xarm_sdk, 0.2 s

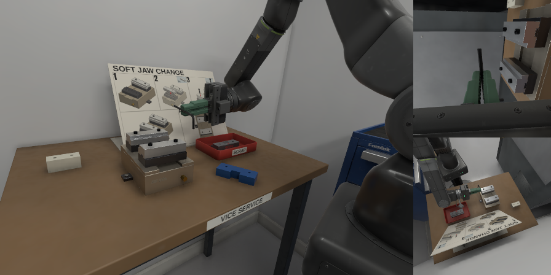R 517 62 166, 19 97 -14, 7 -15 -99, 4. Camera 133 419 265, 62 -72 -31, -74 -67 7
arm.set_servo_cartesian([517.2, 61.9, 166.3, -97.9, -5.7, -10.5])
arm.set_gripper_position(35)

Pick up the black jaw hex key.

arm.set_servo_cartesian([538.3, 88.3, 157.7, -90.3, -0.3, -14.0])
arm.set_gripper_position(0)
